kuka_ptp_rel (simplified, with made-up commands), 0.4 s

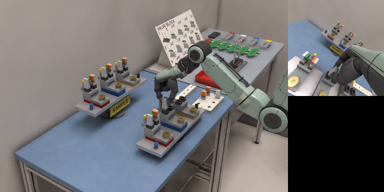R joints 16 4 118 1 -85 -1, 565 -118 1037, 0 0 -100, 97 -26 0, 7, tips 21 39 148, 22 74 150, 8 55 76, -13 51 68. Torso joints 805. Base. Camera 228 1074 1763, 29 -82 -50, -94 -34 0

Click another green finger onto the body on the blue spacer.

PTP_REL {A1 0.04, A2 -0.54, A3 -0.80, A4 0.02, A5 1.33, A6 -0.05}
GRIP(0.0)
